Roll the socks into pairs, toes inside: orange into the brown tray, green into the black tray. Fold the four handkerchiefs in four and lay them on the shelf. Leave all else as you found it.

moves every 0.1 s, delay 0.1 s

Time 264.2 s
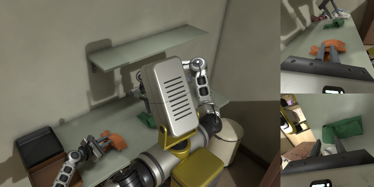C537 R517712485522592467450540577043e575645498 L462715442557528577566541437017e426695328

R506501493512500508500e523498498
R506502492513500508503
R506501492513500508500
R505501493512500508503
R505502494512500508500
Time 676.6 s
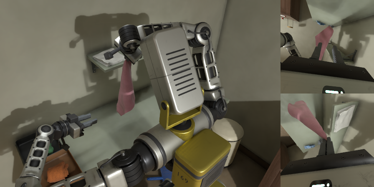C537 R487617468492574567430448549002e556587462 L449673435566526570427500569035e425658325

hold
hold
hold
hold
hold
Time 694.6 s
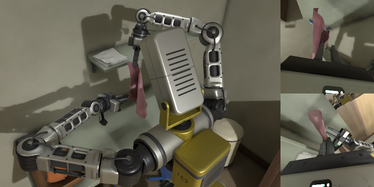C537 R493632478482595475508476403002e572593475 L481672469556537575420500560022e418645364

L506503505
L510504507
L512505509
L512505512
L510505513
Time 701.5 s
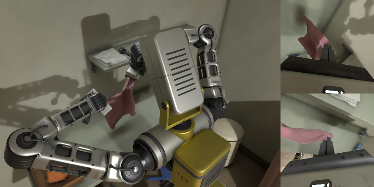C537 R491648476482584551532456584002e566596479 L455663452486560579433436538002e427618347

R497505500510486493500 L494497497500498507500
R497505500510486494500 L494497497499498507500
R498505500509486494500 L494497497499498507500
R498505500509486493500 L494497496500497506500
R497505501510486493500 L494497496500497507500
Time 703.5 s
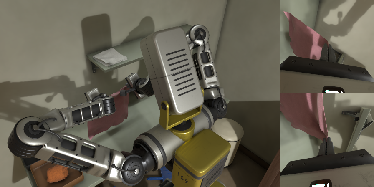C537 R485658478456549576451416526002e558595475 L445658446452549573460414532002e431610349

hold
hold
hold
hold
hold
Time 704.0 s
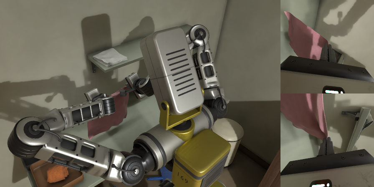C537 R485658478456549576452416526002e558595475 L445658446452549573460414532002e431610349

hold
hold
hold
hold
hold
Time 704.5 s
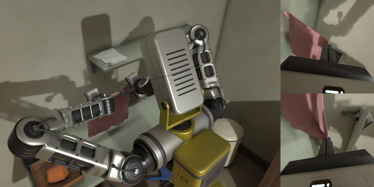C537 R485658478456549576452416526002e558595475 L445658446452549573460414532002e431610349

hold
hold
hold
R501506500499500498500 L499507499499500499500
R501514501498501497500 L498515499497500498500
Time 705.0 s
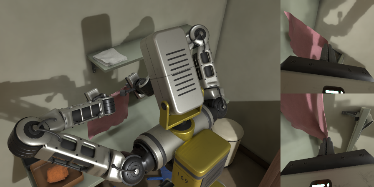C537 R485660478457550575450418527002e558596475 L444660446453551572459415533002e431610350

R500522503497501497500e488505502 L497523500496500497500
R500527504497501497500e486507504 L496528501496500496500
R498528507497501498500e485512505 L495528505497500497500
R494527510498501499500 L492527509498500499500
R490524514 L489524513e489518514
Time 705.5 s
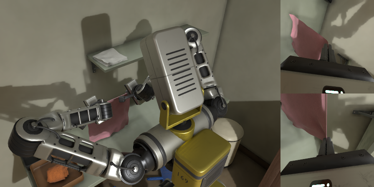C537 R484673481461555574448421532002e550601478 L442673448455557569455419538002e427615356

R488521517 L486521516e489520513
R487519519 L484518518
R486517520 L485516519
R486516521 L485516519
R486516521 L484517519
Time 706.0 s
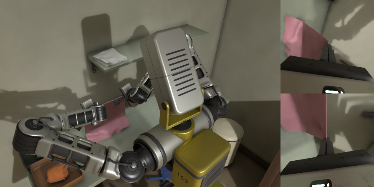C537 R475685492461555573448421532002e544609482 L433685459455557569455419538002e423624364

R485516521 L484516519e494517511
R485516521 L484515519e494519511
R485516520e494521511 L483515520
R486515521e496524513 L483515520
R486515522 L484515520500500500500
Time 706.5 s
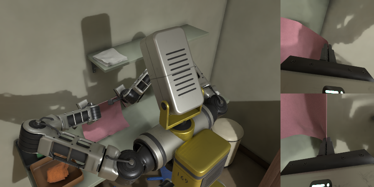C537 R466693503461555573448421532002e540619487 L425694470455557569455419538002e422632371

R485515521e495522509 L484515520
R485515521500500499500e497525510 L483514520
R486514522499500499500e496522507 L484514519499500499500
R488511518 L487511515
R491508512 L490507511
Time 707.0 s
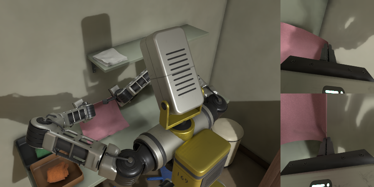C537 R459701513461557573447422533002e538630491 L417701480456558569454420539002e422637380

R496503507 L494503506
R500500503500501499500
R501499501
hold
hold
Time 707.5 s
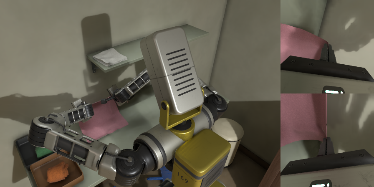C537 R458702513462557573447422533002e537631491 L416702481456558569454420539002e422638381

R502504498 L500503497499500500500
R504508493499501500500 L501507494499501499500
R507511488498502499500 L503510490498502499500
R508512483498503498500 L506511486497502499500
R510510480498503498500 L508510482497501500500
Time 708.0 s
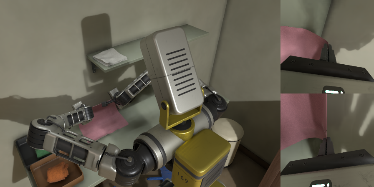C537 R461707507465559573447424537002e535633491 L419706476459561568454422543002e422639378

R511508480498502498500 L509508480497501500500
R512507479498502498500 L510507480496502500500e495505485
R512508479498502498500 L510507481496502500500e496506487
R511510480498502498500 L509510481497501500500
R510512481497502498500 L509512482497501500500
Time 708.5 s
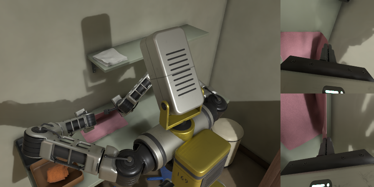C537 R467711497469563572446427541002e533634489 L424711466461565565456425548002e419641372

R510514482497502498500 L508514483496501499500
R509516483497502498500 L508516485496501499500
R509518485498501498500e492508496 L508518485497501499500e497512495
R508518487498501498500e492508496 L507518486497500499500e497517493
R506516489498501499500 L506515490497500500500
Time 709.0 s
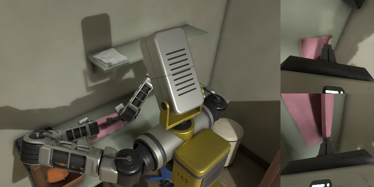C537 R472720488473567569445430546002e529638488 L428719457463570562455429554002e418647368

R504512493 L504511494
R502506497499500499500 L502506497
hold
hold
L500500500
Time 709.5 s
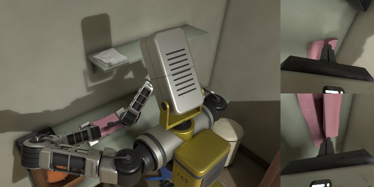C537 R473723486474568568444432547002e528640487 L429723456463570561455429555002e418649368

R501500500
R501500499 L502501498499500499500
R502501498 L503501495
R502503496 L505502493
R503504495500499500500 L506504491500499500500
R503505494500498501500 L506506491
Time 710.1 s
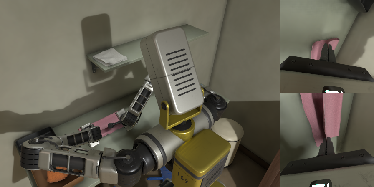C537 R474724484474568568444432547002e528641487 L432724453463571560454430555002e418650367

R503506495499498501500 L506507492500499500500
R503506496498498502500 L504507493499498501500
R502504497498499502500 L502506496
R501502499 L501503498
L500501499
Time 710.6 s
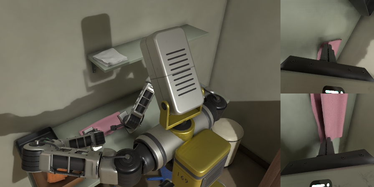C537 R475726483470569566445431547002e529642488 L433727450461571559454430554002e418652367

hold
hold
R499499501500500500510 L499498501500500500510
R498497502500500500512 L499497502500500500512
R499498501 L499498502499500500500
R498498502 L499497502
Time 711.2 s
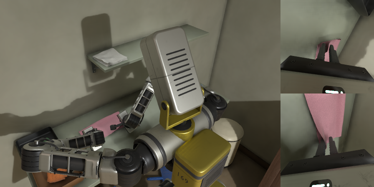C537 R475725483470569566445431547014e529642488 L433726450461571558454430554014e418652367

L499498501
R500499499 L500499500
R504498494 L504498495
R509496488 L509496489
R511493486 L510493486
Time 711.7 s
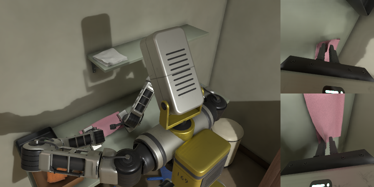C537 R476724481470569566445431547014e529641488 L435724448461571558454430555014e418651366

R510490486 L510490486
R510487487 L510487486e500491493
R510485488 L509486487e500490493
R506491493 L506491493e500495496
R501497498 Le500500499
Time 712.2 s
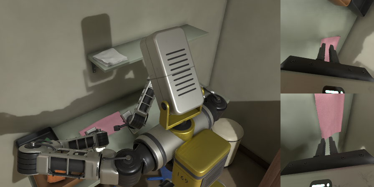C537 R481718474470569566445431547014e529637487 L440718442461571558454430555014e418648361

hold
L500500500
R501500500 L500499501500500500503
R503500502497499502500 L501499505498500499500
R506499505493499503503 L503499511496500498500
